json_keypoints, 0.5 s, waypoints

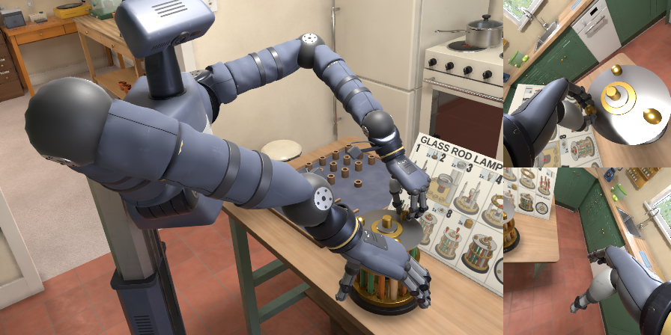R 413 -372 340, 0 0 -100, 100 0 0, 96, tips 15 -12 123, 21 106 124, 4 106 125, -13 107 122, -28 104 102. L 560 15 204, 0 0 -100, -61 79 0, 15, tips 15 -29 125, 25 -60 125, 6 -60 126, -10 -43 56, -22 -42 51. Base. Camera 287 -917 892, -8 87 -49, 99 3 -11
{"right": {"points": [413.2, -372.1, 460.0, 355.2, -372.1, 340.0, 471.2, -372.0, 340.0], "thumb": [14.9, -12.0, 123.1], "index": [21.1, 105.7, 124.2], "middle": [3.9, 106.2, 125.3], "ring": [-12.6, 106.7, 121.6], "little": [-28.2, 104.4, 102.2]}, "left": {"points": [559.2, 15.7, 323.7, 548.9, 29.5, 203.7, 570.4, 1.4, 203.8], "thumb": [15.4, -29.4, 124.6], "index": [24.6, -59.9, 125.3], "middle": [5.7, -59.8, 125.7], "ring": [-9.8, -42.8, 55.7], "little": [-21.9, -41.9, 50.8]}, "base": [0.0, 0.0, 0.000]}

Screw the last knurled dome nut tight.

{"right": {"points": [413.7, -372.3, 460.1, 355.6, -372.3, 340.1, 471.6, -372.2, 340.1]}, "left": {"points": [560.0, 15.7, 324.0, 544.7, 35.7, 203.9, 575.9, -4.9, 204.1], "thumb": [15.3, -22.7, 124.5], "index": [23.5, -68.9, 125.2], "middle": [5.7, -68.7, 125.3], "ring": [-9.8, -40.6, 62.0], "little": [-21.9, -40.8, 54.9]}, "base": [0.0, 0.0, -0.001]}
